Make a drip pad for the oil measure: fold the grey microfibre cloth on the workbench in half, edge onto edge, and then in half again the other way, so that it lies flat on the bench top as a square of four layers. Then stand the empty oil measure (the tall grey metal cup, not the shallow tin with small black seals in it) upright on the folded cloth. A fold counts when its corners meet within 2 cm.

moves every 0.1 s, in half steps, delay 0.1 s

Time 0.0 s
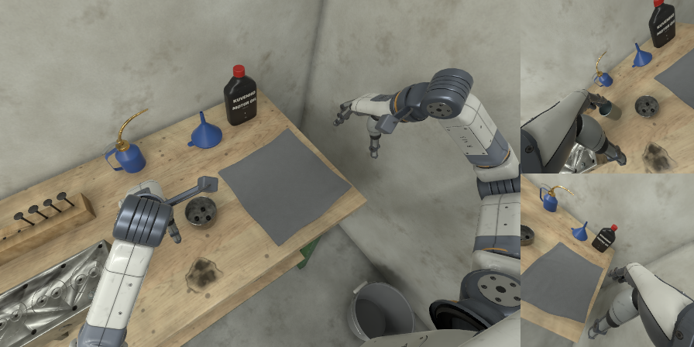C557 R556624353499600500446499584096t515488623i521606624m504606625r487607622l472604602e620618315 L450634309500600501555501416096t515512623i521394624m504394625r487393622l472396602e442622234

hold
Rm500498500
Ri498500500m500481499r500489501l500498501
Ri496500500m500456485r500458494l502476507
Ri495500500m502445462r502436467l506446496
Rm502458456r503449447l507439468
Ri498500500m502482468r502476456l504462454
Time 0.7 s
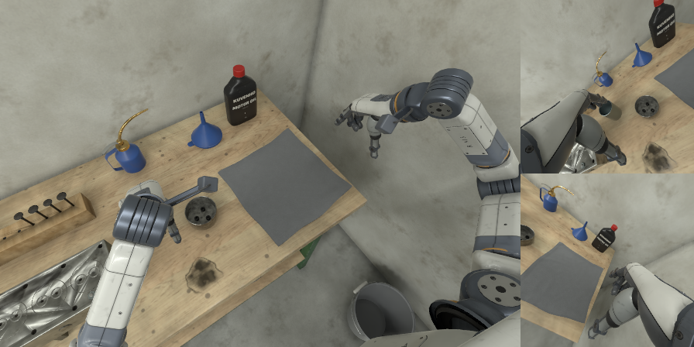C557 R556624353499600500446499584073t515488623i516605624m505548591r489543591l477550598e620618315 L450634309500600501555501416096t515512623i521394624m504394625r487393622l472396602e442622234

Rl502488463
Rm500499494l500500483
Rt500501500i500499500m500500496r500501495l501500494
R497502505t500511501i500489501 L499500492
R494506513t500514501i500488501 L493498478
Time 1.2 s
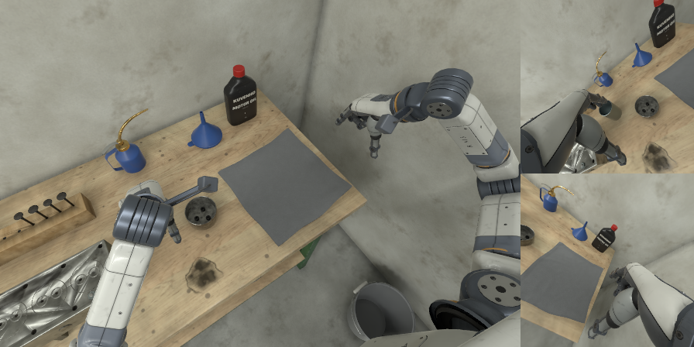C557 R555624354499600500446499584067t515491624i516601625m506544575r490540567l479539560e620618315 L450634309500600501555501416096t515512623i521394624m504394625r487393622l472396602e442622233

R488510524t500515501i500485501 L488496455
R484514533t500513500i500486500 L482494431
R485514531t500513500i500487500 L479492415
R490512525t500513500i500488500 L477492408
R492508514t500504500i500496500 L477492408
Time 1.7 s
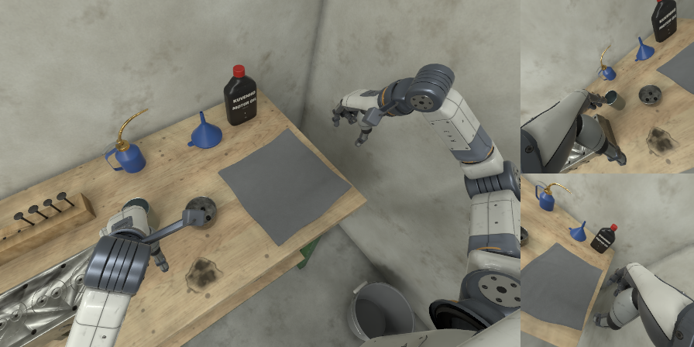C557 R552628361499600500446500584034t515513624i516579625m506544575r490540566l479539559e615620318 L445633290500600502555501416096t515512623i521394624m504394625r487393622l472396602e438622215

Rt501514498i501486498m500500497r500500498l500501498 L477492411
Rt500502500i500497500m500499500r501500500l500501500 L480494427
Rt500502500i499499500r500500501l500500501 L487496449
R502500501t500506500i500494500m500500501r499500500l500500501 L492496473
Rt501518496i502482496m500500497r500500497l500500498
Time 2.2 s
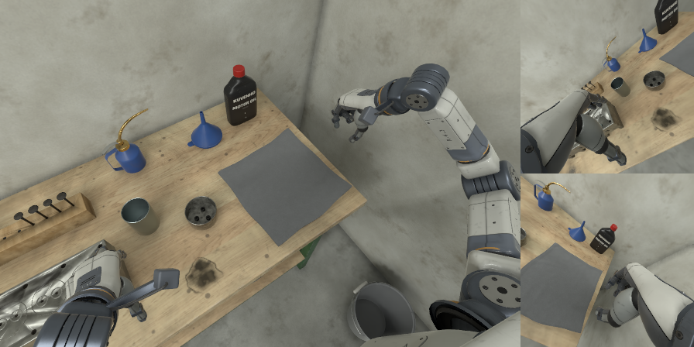C557 R552628362499600500446499584022t515520624i516572625m506543574r490540566l479539559e615620318 L441631273500600501555501416096t515512623i521394624m504394625r487393622l472396602e439618195

Rt500499500i500502500m500501500r500500499l501500500
Rm500500501r500500501l500500501
Rt499489502r500500502
Ri499504501l500500501
R498500499
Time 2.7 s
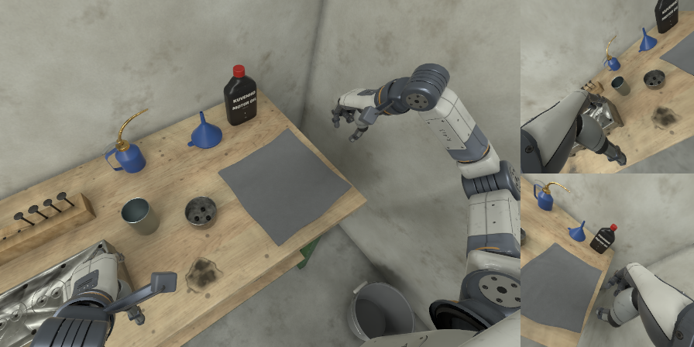C557 R552628362499600500446499584024t515520624i516574625m506543574r490540566l478539560e615620318 L441631273500600501555501416096t515512623i521394624m504394625r487393622l472396602e439618195

R494502498498500503500
R487504498495500507500
R479506495490500510500
R471508492486500517500e500500500
R464508489482500522500e500498500
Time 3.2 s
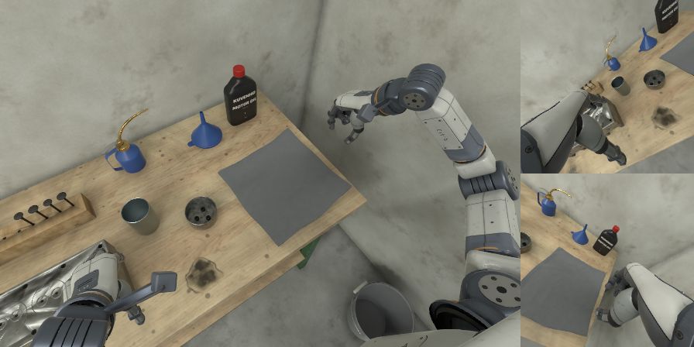C557 R547629360491599493446501584024t515519624i515574626m506543574r490540566l479539560e614621318 L440631273500600501555501416096t515512623i521394624m504394625r487393622l472396602e439618196

R458508487477502526500e496502502
R448508483472502529500e493506503
R444504483467504533500e489504505
R439500479459508537500e489502505 L500500500
R435496478454510541500e490506503
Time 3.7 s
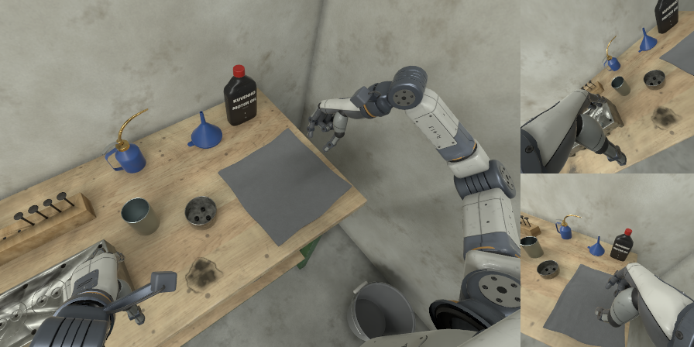C557 R532630355463587467447509584024t515519624i515574626m506543574r490540566l479539560e612622319 L441631273500600501555501416096t515512623i521394624m504394625r487393622l472396602e439618196

R432488479447514544500e490508503
R432482482440518543500e487508505
R435476491433522543500e485512504
R437470502426526546500e485510504
R444466517419530546500e488508504
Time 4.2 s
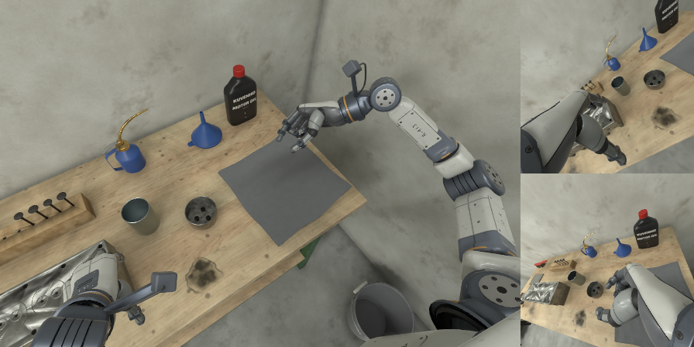C557 R512622351428534440452538579024t515519624i515574626m506543574r490540566l479539560e608624320 L441631273500600501555501416096t515512623i521394624m504394625r487393622l472396602e439618195

R451466534412532546500e486512502
R459468554405536545500e486510502
R470478574398540544500e486508502 L500500500
R484488592394544540500e483512503
R496502607387544543500e479510505
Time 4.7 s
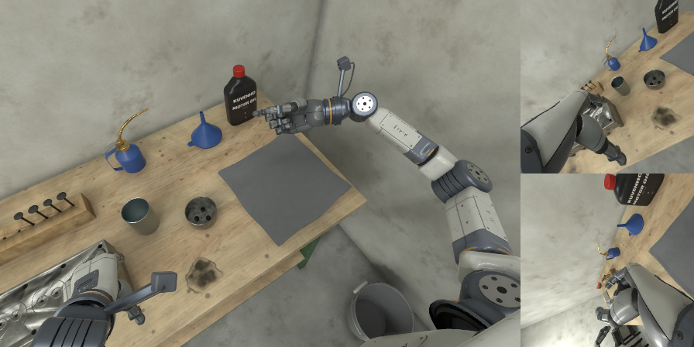C557 R502612369413456476450576542024t515519624i515574626m506543574r490540566l479539560e604627322 L441631273500600501555501416096t515512623i521394624m504394625r487393622l472396602e439618195

R506514614381544544500e481502506
R514522612381542544500e481498506
R519526601385538546500e480494508
R522530587391532548500
R523532575395530548500
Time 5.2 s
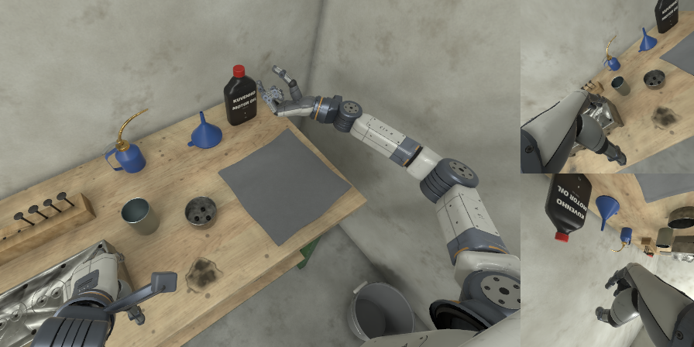C557 R507618401445447565422560483024t515519624i515574626m506543574r490540566l479539560e598627323 L441631273500600501555501416096t515512623i521394624m504394625r487393622l472396602e439618195

R523536568398530551500
R523542558400530555500
R524546549404532557500
R524546542407532557500
R523546533411534557500
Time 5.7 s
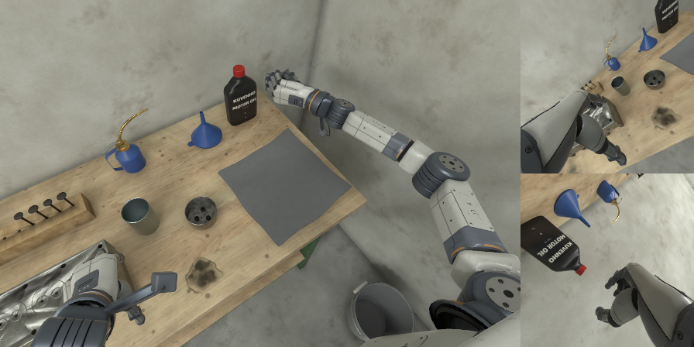C557 R515632417482510598402492483024t515519624i515574626m506543574r490540566l479539560e593623326 L441631273500600501555501416096t515512623i521394624m504394625r487393622l472396602e439618195

R523546526417538559500
R520544517423538558500e484488506
R519540511425540558500e487478505
R519532511430542558500e485482504
R515530506436542556500e482486505
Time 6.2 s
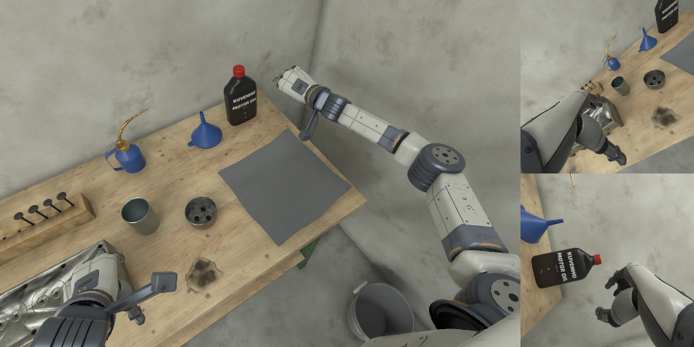C557 R521645421491569572425448541024t515519624i515574626m506543574r490540566l479539560e588618327 L441631273500600501555501416096t515512623i521394624m504394625r487393622l472396602e439618195

R513526502440542553500e486484502
R513520499444542551500e488484504
R513518499449542548500e489484502
R511512498453542545500e489486502
R510508497458542542500e489488502
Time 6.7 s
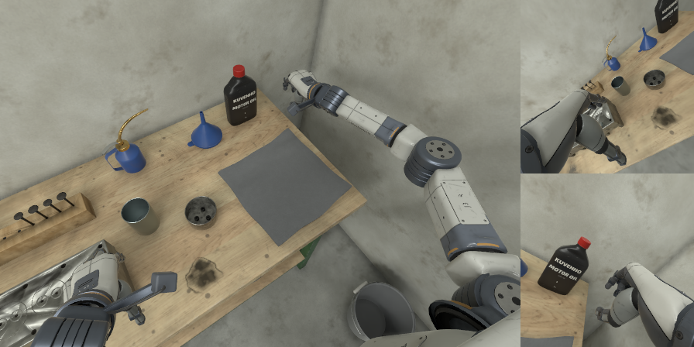C557 R524652420474589537475456587024t515519624i515574626m506543574r490540566l479539560e585614328 L441631273500600501555501416096t515512623i521394624m504394625r487393622l472396602e439618196

R510508497462540537500e486488502
R508504499466536535500e490488500
R507502497471532531500 Le500498500
R507502497474530526500
R507500497477528523500e494488498
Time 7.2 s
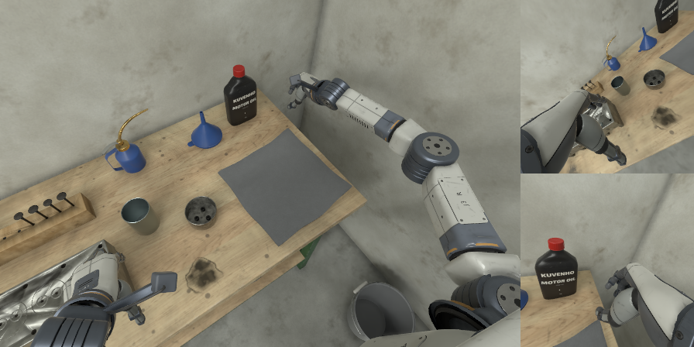C557 R525653418455586522516484597024t515519624i515574626m506543574r490540566l479539560e582612328 L441631273500600501555501416096t515512623i521394624m504394625r487393622l472396602e439618195

R505502496482522519500
R504498498487518515500
R504500498489516512500
R503500500491512509500
R500500500494506505500e496490499
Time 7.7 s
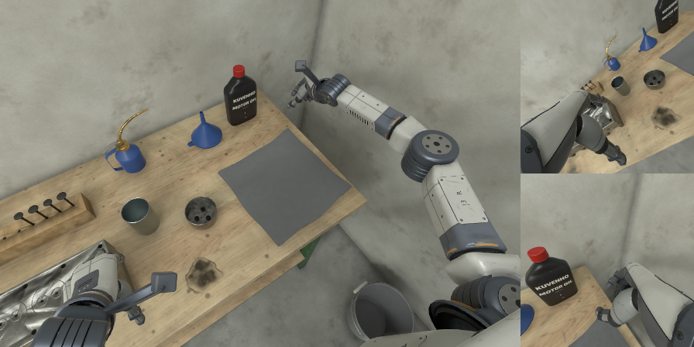C557 R526653418446582519534500594024t515519624i515574626m506543574r490540566l479539560e582611328 L441631273500600501555501416096t515512623i521394624m504394625r487393622l472396602e439618195

hold
hold
hold
hold
R500506500 L500506500
R500518500e500520500 L500518500e501512496
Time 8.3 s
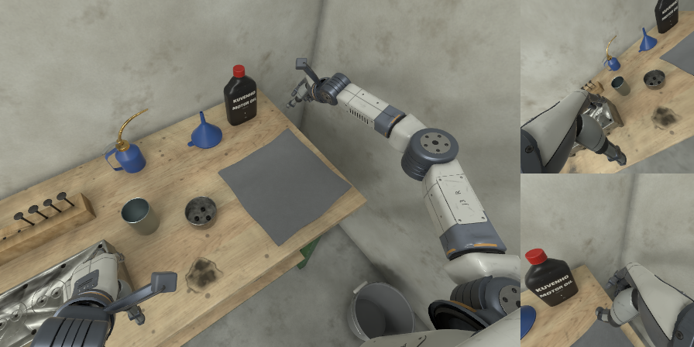C557 R526653418446582518534502594024t515519624i515574626m506543574r490540566l479539560e581610328 L441632273500600501555501416096t515512623i521394624m504394625r487393622l472396602e439618195

R500534500e500536500 L500532500e501530498
R502546501e500542500 L500544500e502538494
R502546501e500542500 L500546500e502536494
R500542500e500540500 L500542500e501536496
R498534499e500534500 L500536500e500536500
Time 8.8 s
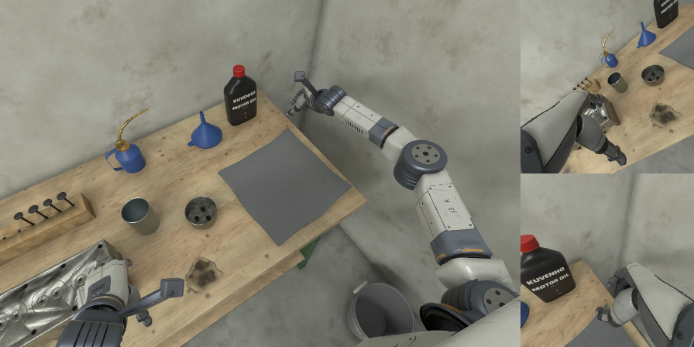C557 R526664418446582518534502594024t515519624i515574626m506543574r490540566l479539560e581620328 L441642273500600501555501416096t515512623i521394624m504394625r487393622l472396602e439627194

R500534500e500534500 L500536500e500536500
R500534500e500536500 L500534500e500536500
R500532500e500534500 L500532500e500534500
R500532500e500532500 L500532500e500532500
R500530500e500530500 L500530500e500530500
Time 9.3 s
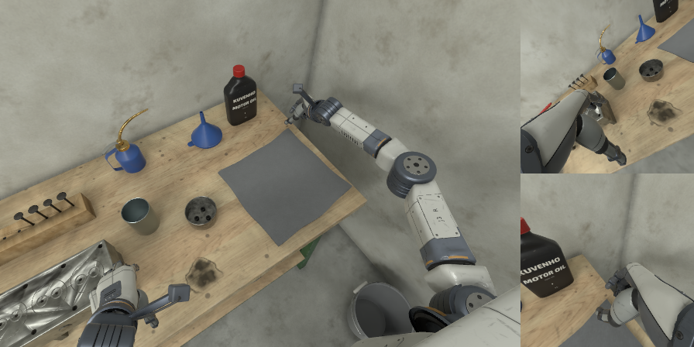C557 R526673418446582518534502594024t515519624i515574626m506543574r490540566l479539560e581629328 L440652273500600501555501416096t515512623i521394624m504394625r487393622l472396602e439637194

R500528500e500530500 L500530500e500530500
R500528500e500528500 L500528500e499530502
R500534500e500534500 L500534500e499534502
R500532500e502536501 L500532500e499540504
R500520500e503528500 L500520500e497532508
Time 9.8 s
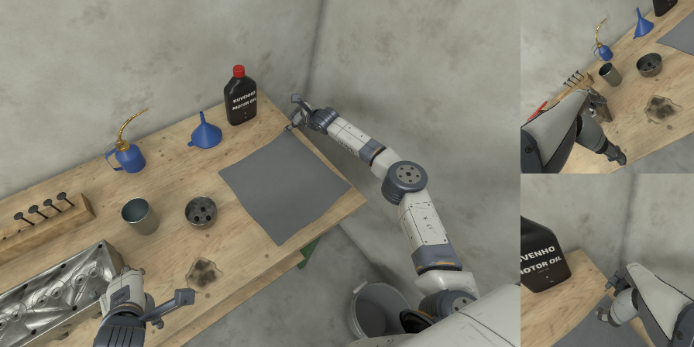C557 R526682418446582518534502594024t515519624i515574626m506543574r490540566l479539560e581638328 L441660273500600501555501416096t515512623i521394624m504394625r487393622l472396602e439646195

hold
hold
hold
R500504500
hold
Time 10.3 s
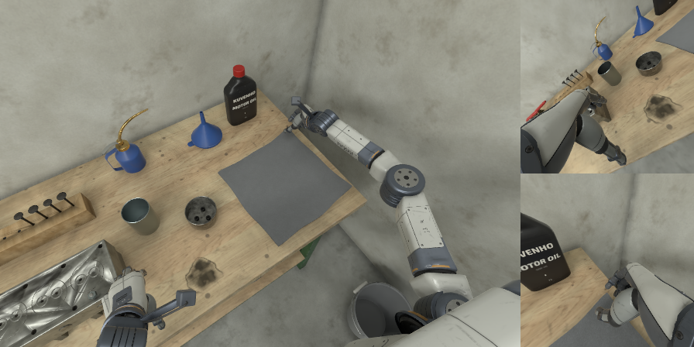C557 R526683418446582518534502594024t515519624i515574626m506543574r490540566l479539560e581640328 L441661273500600501555501416096t515512623i521394624m504394625r487393622l472396602e438648195

R498508499
R497522500
R494536501
R493544503
R494542501
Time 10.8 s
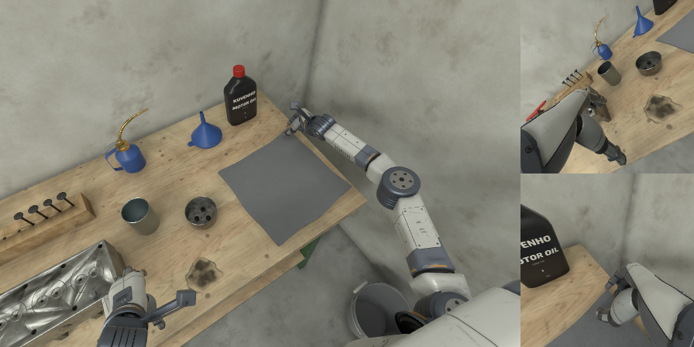C557 R525690418446582518534502594024t515519624i515574626m506543574r490540566l479539560e579643328 L441661273500600501555501416096t515512623i521394624m504394625r487393622l472396602e438648195

R498536499
R500528500
R500520500
R500516500
hold
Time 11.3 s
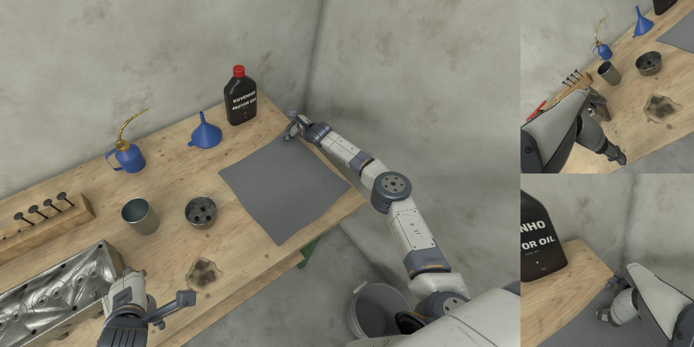C557 R525695418445581519534501594024t515519624i516573625m506543574r490540566l479539560e577647328 L441661273500600501555501416096t515512623i521394624m504394625r487393622l472396602e438648195

Ri499501500
hold
Rt499501500
R500512497t499502500i499499500
R497510493t500508499i500493499m500500499r500500498l500500499
R495508489t500513498i501488498m500500497r500500497l501500497
R496508488t500514497i501485497
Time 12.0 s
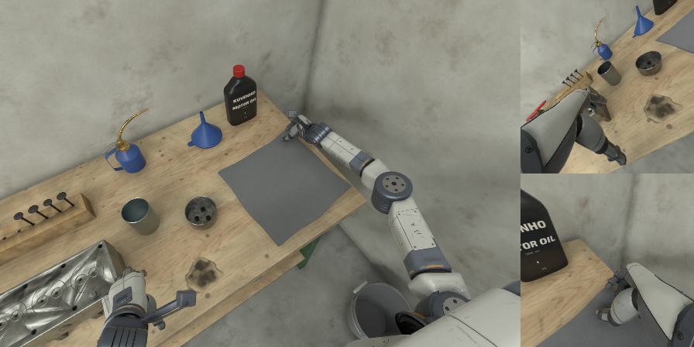C557 R524695417445582519534501594016t516525624i516568625m506543573r490540565l479539559e578646328 L441661273500600501555501416096t515512623i521394624m504394625r487393622l472396602e438648195

R496506488t500512497i501488497m500500497r500500497l501500497
R498504489t500509498i501492498m500500497r500500497l501500497
R499504492m500500497
R499502492t499505500i500496500m500500497r500500497l500500498
R499502492i500496500m500500497l500500498
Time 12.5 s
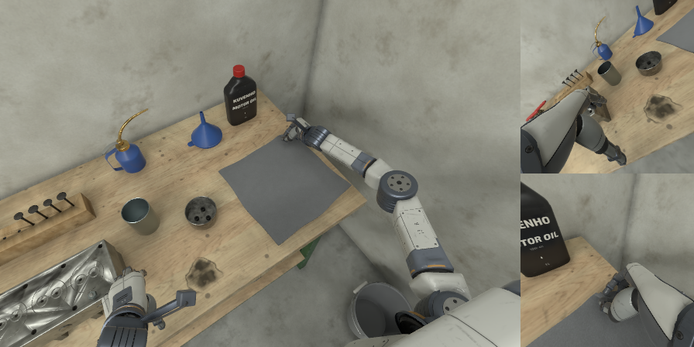C557 R524696414446582519534501594000t517537621i517556622m506543568r490540561l479539555e581645328 L441661273500600501555501416096t515512623i521394624m504394625r487393622l472396602e438648195

R499502492t499505499i500495499m500500497r500501497l500500498
R497504493t500506499i501494499m500500497l500501498
R496504492i501493498r500501498
Rt500506498m500501498l500501499
R496504495t500508498i501492498r499501499l500501499
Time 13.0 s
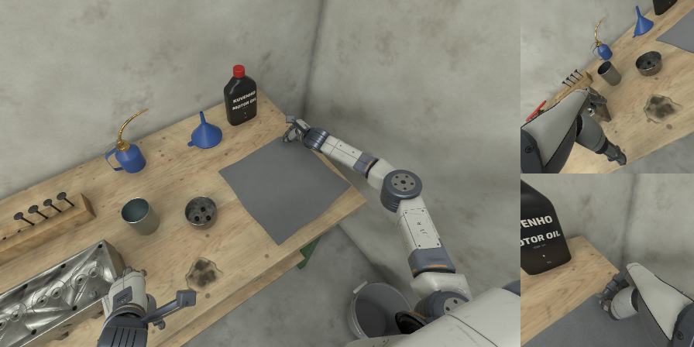C557 R523695413446582519534501594000t517538622i517556623m506544564r491541557l479540552e583645328 L441661273500600501555501416096t515512623i521394624m504394625r487393622l472396602e438648195

R498504496m500501499
Rm500501499r499501499l500501499
Rt500509497i501490497r500501499
hold
Rr500501499
Rt500510497
Ri502490496
R500500497501496498500
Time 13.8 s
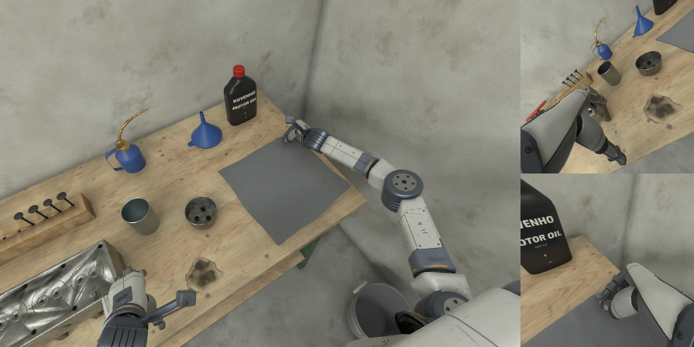C557 R523695412445582519534501594000t517538623i517555624m506545562r490543556l478542551e583645328 L441661273500600501555501416096t515512623i521394624m504394625r487393622l472396602e438648195

R503490492502492497500
R508472489506484495500t500511496i501489496e533480499
R517450480511474491500e555470495
R525434471515466489500e569466492
R531430463518460488500e579466485 Le500504503
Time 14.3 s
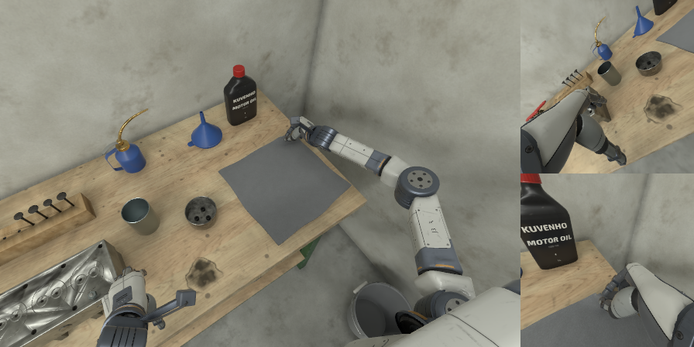C557 R526686408448584516517492598000t517538623i516555624m506545562r490543556l478542551e594639327 L441661273500600501555501416096t515512623i521394624m504394625r487393622l472396602e439647195

R535436456518458488500
R542446451516460487500
R546450445516458487500
R548462438516458487500
R549476437518458488500
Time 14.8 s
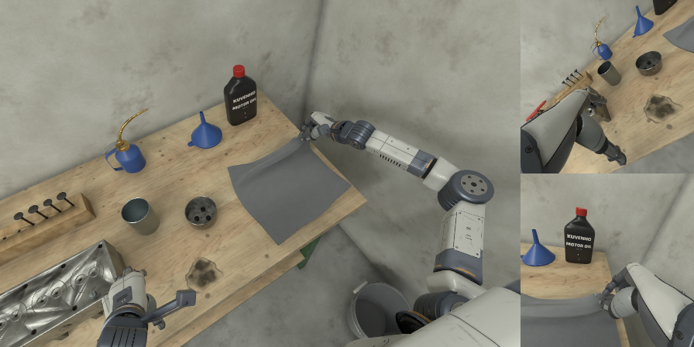C557 R538672394454588512477475594000t517538623i516555624m506545562r490543556l478542551e616635319 L441661273500600501555501416096t515512623i521394624m504394625r487393622l472396602e439648195

R552490436519456487500
R553502435519456487500
R553518435518456485500
R549532437518456485500
R545544443516456487500
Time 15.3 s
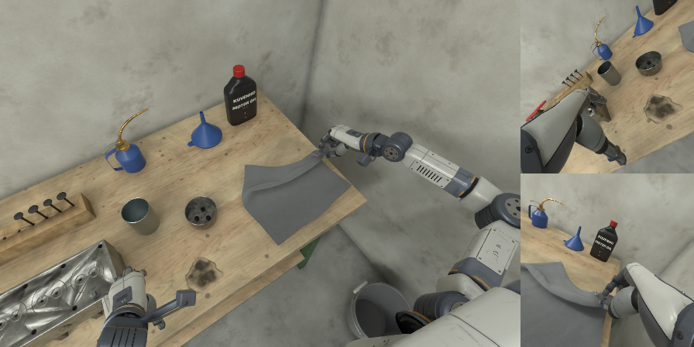C557 R552674376461592511440466572000t518538623i516554624m506545562r490543556l478542551e632638305 L441661273500600501555501416096t515512623i521394624m504394625r487393622l472396602e439648195

R540550450516458487500
R533552460516462487500
R525552468515466489500
R518546478511472491500
R512536486509478494500
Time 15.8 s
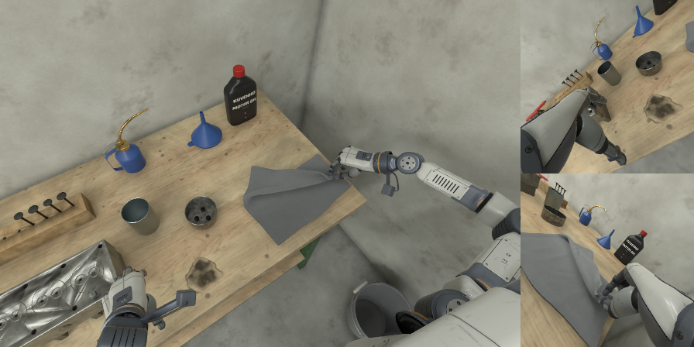C557 R560687366467594513417465543000t519538623i516554624m506545562r490543556l478542551e637639300 L441661273500600501555501416096t515512623i521394624m504394625r487393622l472396602e439648195

R509526491505486496500
R505516493502492497500
hold
hold
hold
hold
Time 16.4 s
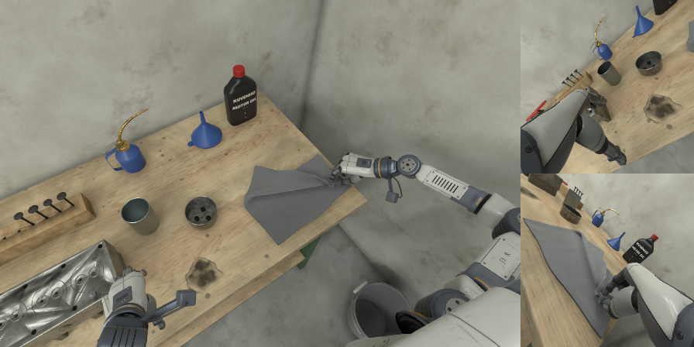C557 R561691365468594513413466537000t519538623i516554624m506545563r490543556l478542551e636639300 L441661273500600501555501416096t515512623i521394624m504394625r487393622l472396602e439648195

Ri502490496m500500501r500500501
R503500500t497504498i501496498m500500503r500498502l500500502
R504500498t496497500i499504500m500499508r500498506l501497505
R505500496t496491501i498510501m500499506r500498509l500499506
R505500496t496488501i498512501l500499504
R504500498t499490501m500500502l500500502
R504494498i500506500m500500502r500500502l500500502
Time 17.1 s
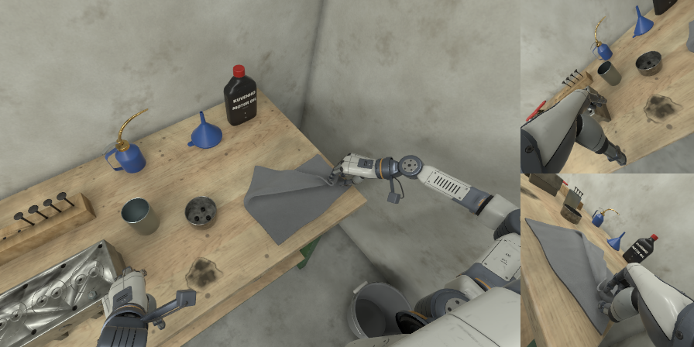C557 R563691364468594513413466537012t515528624i515566625m506544570r490540565l478540557e637639299 L441661273500600501555501416096t515512623i521394624m504394625r487393622l472396602e439648195

R505488496t500496500i500504500m500500502
R506472495m500500502
R499462494501500498500t500497500i500502500m500500502l501500501
R474464499496508495500m500500502
R445474505492516490500i500501500l501499501
